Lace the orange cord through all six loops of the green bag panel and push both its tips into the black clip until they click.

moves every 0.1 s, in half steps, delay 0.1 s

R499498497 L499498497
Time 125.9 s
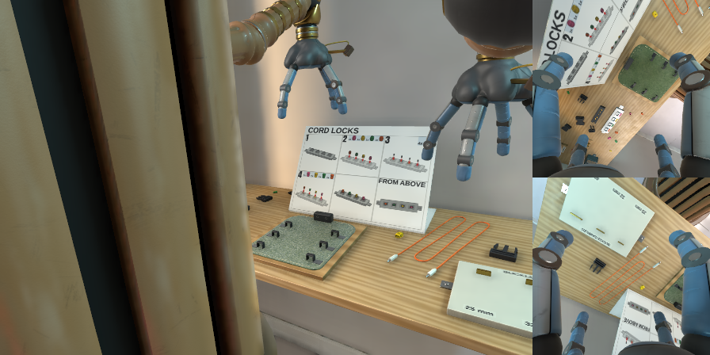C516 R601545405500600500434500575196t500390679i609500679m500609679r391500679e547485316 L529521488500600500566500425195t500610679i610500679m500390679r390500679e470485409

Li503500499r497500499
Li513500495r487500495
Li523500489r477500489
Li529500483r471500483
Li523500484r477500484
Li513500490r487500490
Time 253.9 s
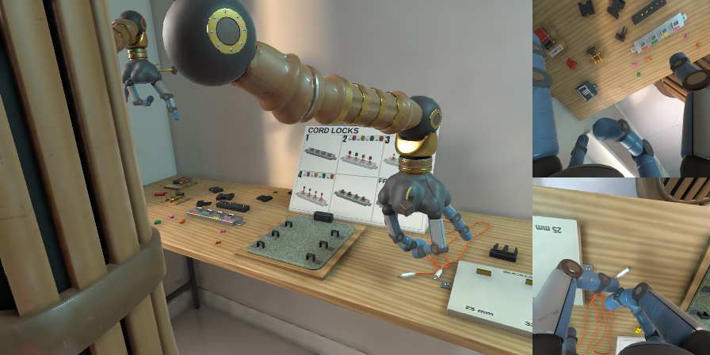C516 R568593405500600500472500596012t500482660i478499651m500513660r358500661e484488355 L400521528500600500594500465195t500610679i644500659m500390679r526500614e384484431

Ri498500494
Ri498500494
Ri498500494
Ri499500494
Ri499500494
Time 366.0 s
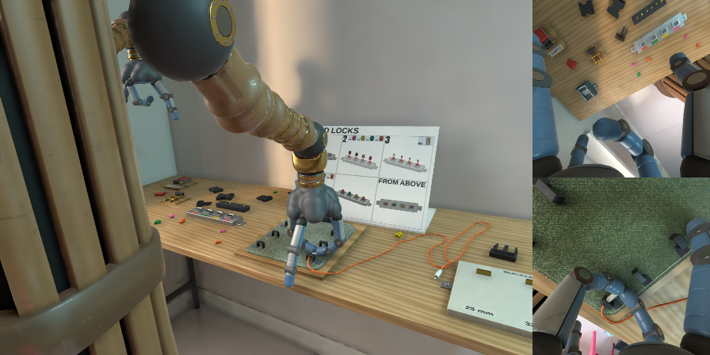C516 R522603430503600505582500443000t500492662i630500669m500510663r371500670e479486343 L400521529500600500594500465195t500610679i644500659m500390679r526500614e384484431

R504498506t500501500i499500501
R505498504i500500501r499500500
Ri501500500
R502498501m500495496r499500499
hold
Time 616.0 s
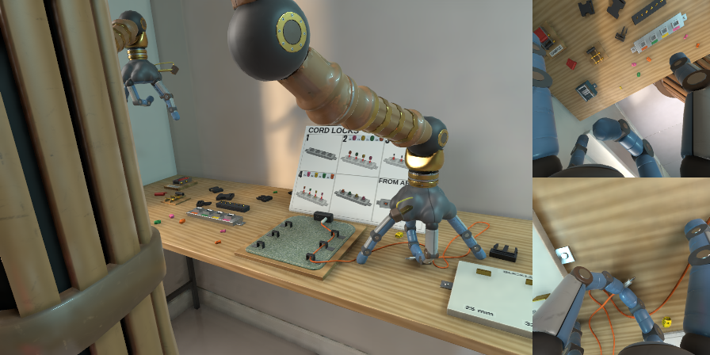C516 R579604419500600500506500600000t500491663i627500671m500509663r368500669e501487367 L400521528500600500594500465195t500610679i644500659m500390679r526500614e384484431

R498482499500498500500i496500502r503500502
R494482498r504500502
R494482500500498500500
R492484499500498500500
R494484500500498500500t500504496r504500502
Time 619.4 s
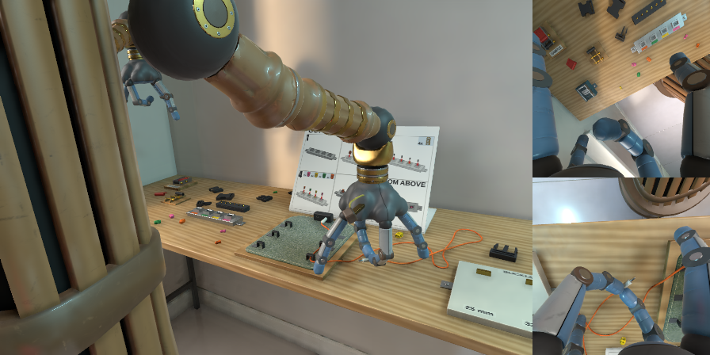C516 R547597408500600500488500599000t500491663i616500677m500510663r383500676e479486340 L400521528500600500594500465195t500610679i644500659m500390679r526500614e384484431

R462500487500514500500
R461500489500514500500
R461500489499514502500
R463500490501514503500e487492480
R462500487502514501500
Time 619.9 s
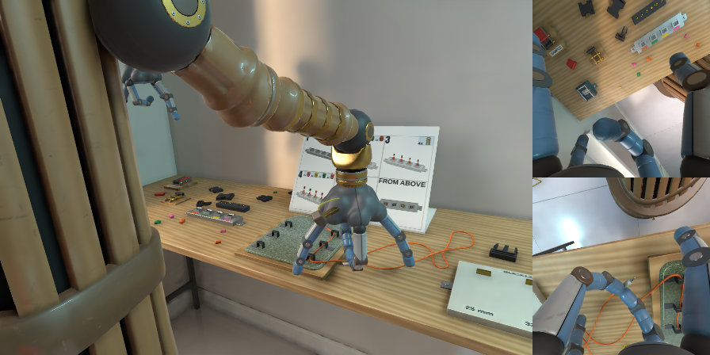C516 R537597405500600499502501600000t500491663i616500677m500510663r383500676e474484334 L400521528500600500594500465195t500610679i644500659m500390679r526500614e384484431

R461498489500514500500e491490475
R462498498500516500500e501492477
R465500507500520500500
R463500511500522500500
R462498513502524501500
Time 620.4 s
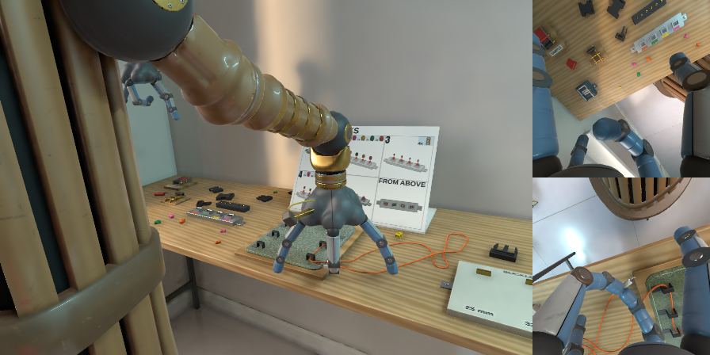C516 R526597404500600500518500598000t500491663i616500677m500510663r383500676e471481328 L400520528500600500594500465195t500610679i644500659m500390679r526500614e384484431

R462498513502524501500e499498493
R463498511500522500500e511500489
R465500512499522502500
R465500512501522503500
R472500510502518501500
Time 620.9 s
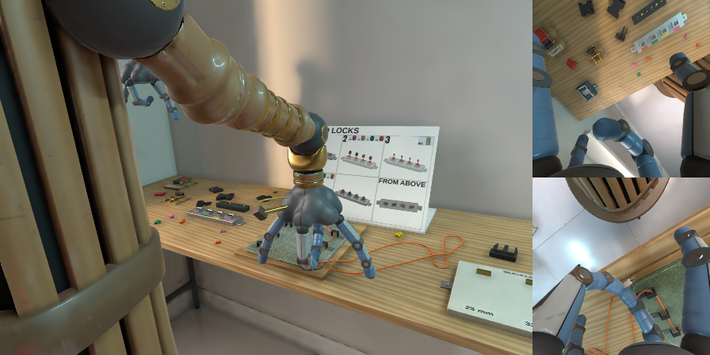C516 R516597408500600499540500592000t500491663i616500677m500510663r383500676e470481327 L400521528500600500594500465195t500610679i644500659m500390679r526500614e384484431

R480500507500514500500
R488500504
hold
hold
hold
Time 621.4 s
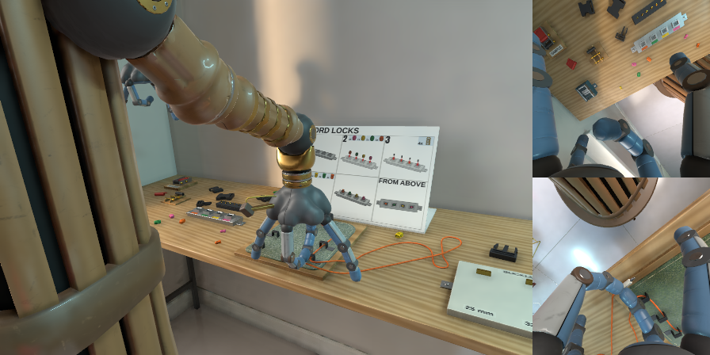C516 R511597410500600500549500587000t500491663i616500677m500510663r383500676e468480327 L400521529500600500594500465195t500610679i644500659m500390679r526500614e384484431

hold
R493500501500502500500e508500497
R484500507500504500500e513500494
R478500511500504500500e517502494
R473500515502506501500
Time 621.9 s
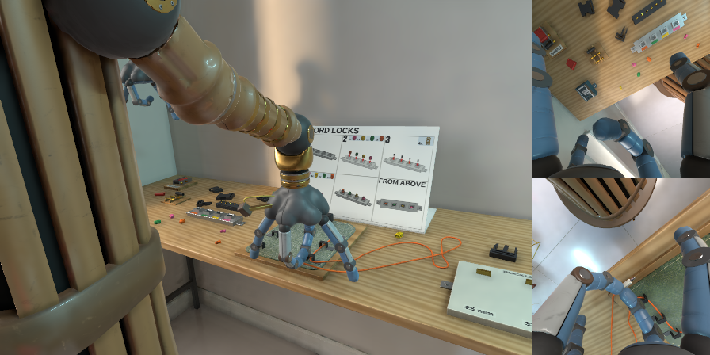C516 R510597411500600500550500587000t500491663i616500677m500510663r383500676e469480327 L400521529500600500594500465195t500610679i644500659m500390679r526500614e384484431

R470500516502506501500
R468500515502506501500
R470502516501506503500
R469502518501506503500
R469500518502510501500
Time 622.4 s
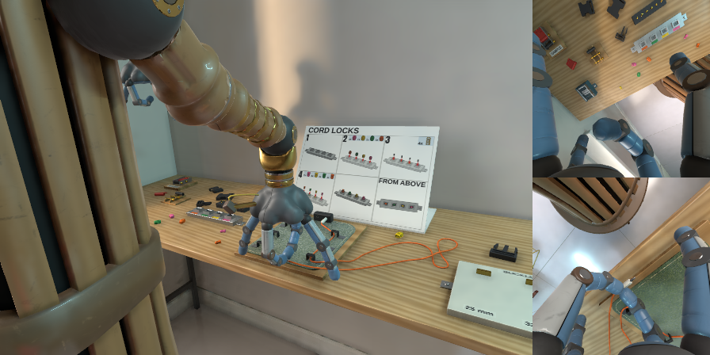C516 R502597415499600500555500584000t500491663i616500677m500510663r383500676e470481327 L400521529500600500594500465195t500610679i644500659m500390679r526500614e384484431

R470500516502514501500
R470498516501518503500
R472496517501520503500e508504507
R472498517502522501500e518504503
R472498517502522501500
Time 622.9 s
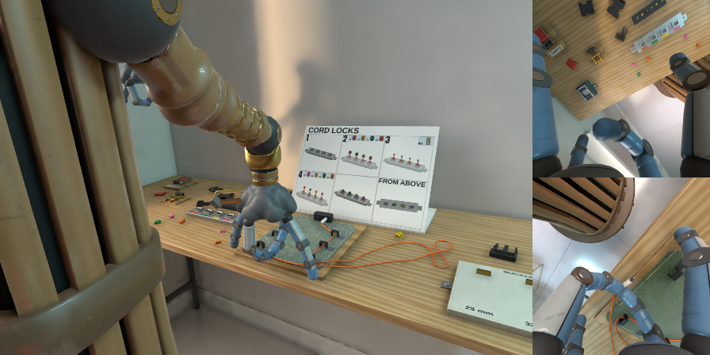C516 R493597421498600501567500574000t500491663i616500677m500510663r383500676e469481329 L400521529500600500594500465195t500610679i644500659m500390679r526500614e384484431

R476498516501522503500
R481496516501526503500e506504507
R484496513504528501500e514504501
R486496509504530501500
R489496506502530501500
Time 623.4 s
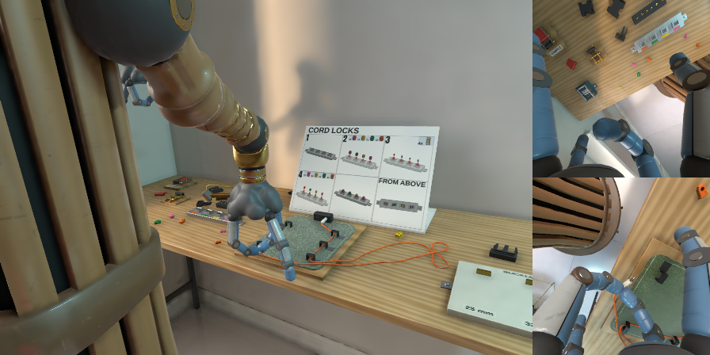C516 R487597426498600503583500556000t500491663i616500677m500510663r383500676e471482330 L400521529500600500594500465195t500610679i644500659m500390679r526500614e384484431

R489496506502530501500e501502503
R488496508504530501500e513502501
R488496508504530501500
R491496507502532501500
R491496507502532501500e500502504
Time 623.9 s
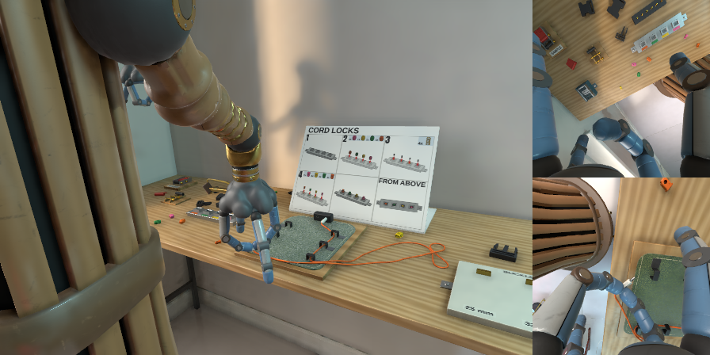C516 R484596429498600506596500529000t500491663i616500677m500510663r383500676e471482330 L400521529500600500594500465195t500610679i644500659m500390679r526500614e384484431

R495498507502530501500
R498502506502530501500e505504504
R499502504502530501500t500506495i499500500r501500501
R499502504500530500500e505502504
R499502502501530498500
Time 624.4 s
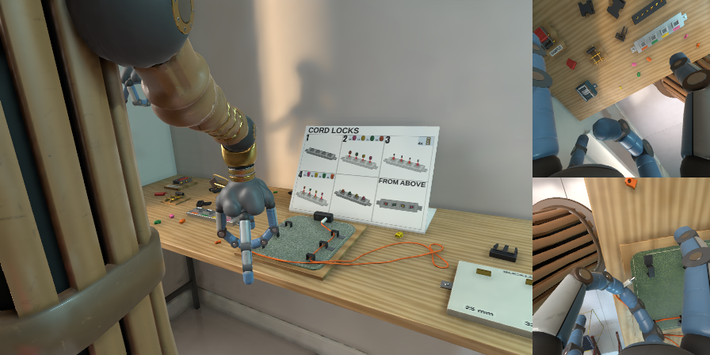C516 R482596431500600507600500499000t500492663i616500677m500510663r383500676e470482331 L400521529500600500594500465195t500610679i644500659m500390679r526500614e384485431

R501502503503530499500e507502505
R500502504502532501500
R500502504500532500500
R500502504500530500500e503502510
R499502504502528501500
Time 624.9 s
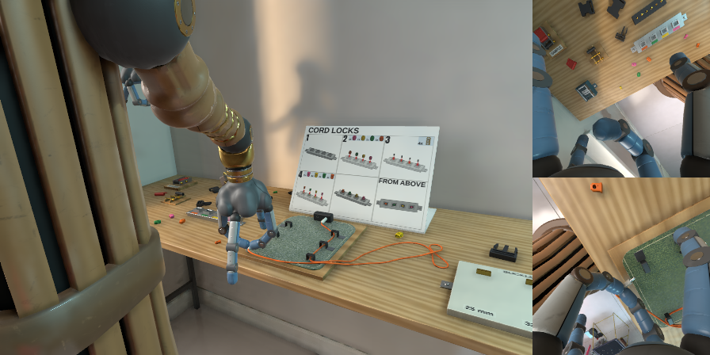C516 R482597432503600507595500468000t500492663i615500677m500510663r384500677e470483333 L400521529500600500594500465195t500610679i644500659m500390679r526500614e384484431

R501500503503524499500e505502504
R500500500501518498500
R500500500500508500500
hold
hold
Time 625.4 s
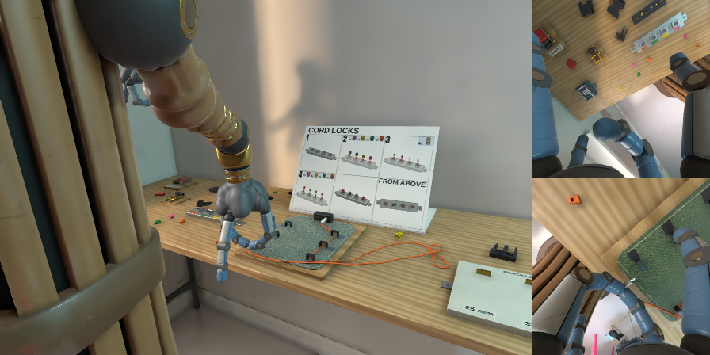C516 R482597433504600507587500451000t500492663i615500677m500510663r384500677e471483334 L400521529500600500594500465195t500610679i644500659m500390679r526500614e384484431

hold
R500500500500502500500t500505496m500494497
R501502503500504500500i501500500m500495497r499500499
R503504503500506500500t500504496i503500499m500496497r497500499
R504504506500508500500i505500498m500496497r495500498
R504506506500508500500t500504497i505500497r495500497
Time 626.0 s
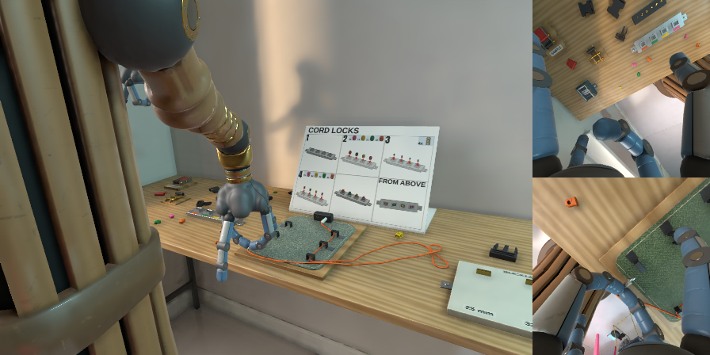C516 R482598434505600507586500448000t500492663i617500677m500510664r383500677e471483335 L400521529500600500594500465195t500610679i644500659m500390679r526500614e384484431

R502506505500506500500i506500497m500496498r495500497
R501508503502504501500i505500497r495500497
R502508501502504501500t500503497i505500498r495500498
R501510498500504500500i504500498r496500498
R501510498
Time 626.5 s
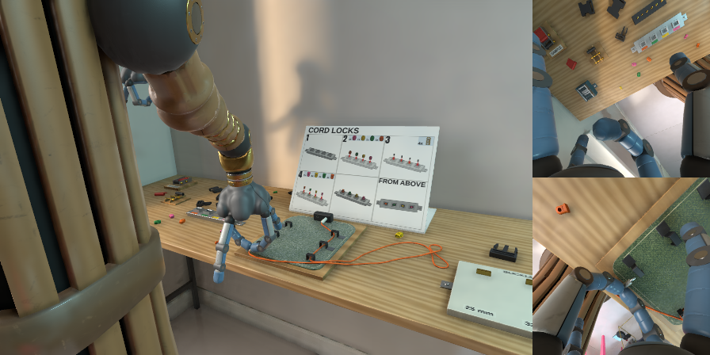C516 R483600436505600507582500443000t500492663i624500673m500510664r375500673e472484337 L400521529500600500594500465195t500610679i644500659m500390679r526500614e384484431

R501508498500502500500
R500504500i501500499m500497498r499500499
Ri501500499r499500499
Rr498500499
hold
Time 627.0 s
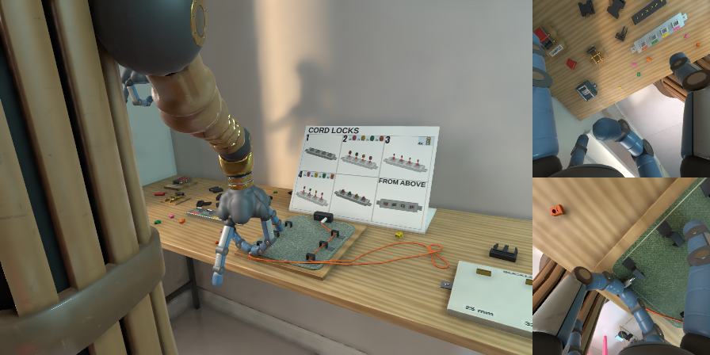C516 R483602436505600507581500442000t500491663i627500671m500509664r373500671e472484339 L400521529500600500594500465195t500610679i644500659m500390679r526500614e384484431

hold
hold
hold
hold
hold
